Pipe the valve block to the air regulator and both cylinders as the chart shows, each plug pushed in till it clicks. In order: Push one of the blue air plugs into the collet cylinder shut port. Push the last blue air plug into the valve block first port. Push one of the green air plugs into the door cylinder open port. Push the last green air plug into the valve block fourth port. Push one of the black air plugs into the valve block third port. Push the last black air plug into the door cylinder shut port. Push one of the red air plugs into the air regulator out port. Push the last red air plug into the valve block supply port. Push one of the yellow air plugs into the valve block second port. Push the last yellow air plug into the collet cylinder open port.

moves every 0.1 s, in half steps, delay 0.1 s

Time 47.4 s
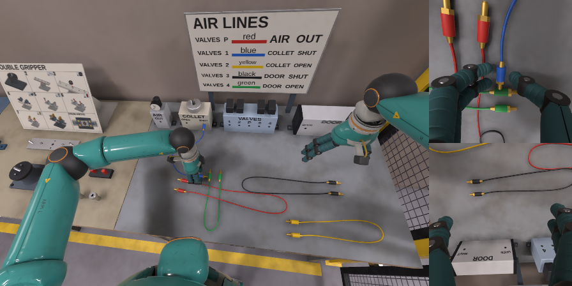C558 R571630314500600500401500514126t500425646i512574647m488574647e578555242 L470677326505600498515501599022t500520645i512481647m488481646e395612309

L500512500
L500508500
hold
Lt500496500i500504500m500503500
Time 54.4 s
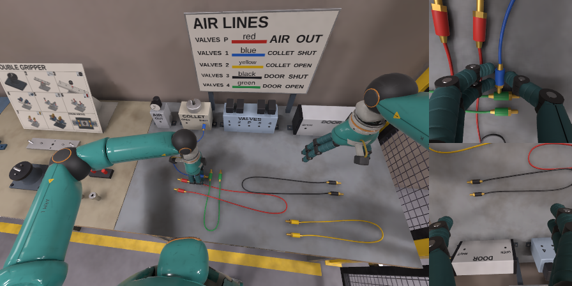C558 R571630314500600500401500514126t500425646i512574647m488574647e578554241 L471679326505600498517501599011t500513646i512485647m488486647e396613309

Li500506500m500499500
Lt500496498i500503499m500502499
Lt500492497i500504498m500505498
Lt500491496i500505497m500506498
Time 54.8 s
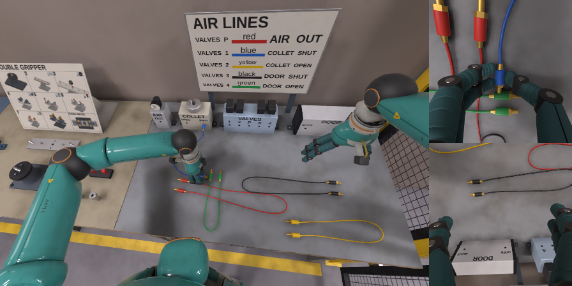C558 R571630314500600500401500514126t500425646i512574647m488574647e578555242 L471679326505600498517501599009t500512646i512486647m488486647e396613309

Lt500492497
hold
Lt500494498i500506498m500506498
hold
hold
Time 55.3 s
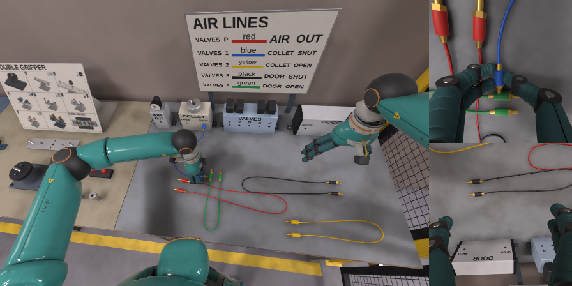C558 R571630314500600500401500514126t500425646i512574647m488574647e578554241 L471679326505600498517501599008t500511645i512486647m488486646e396613309

L500496500
L500490500
L500486500t500495498m500505499
L500486500i500504499m500504499
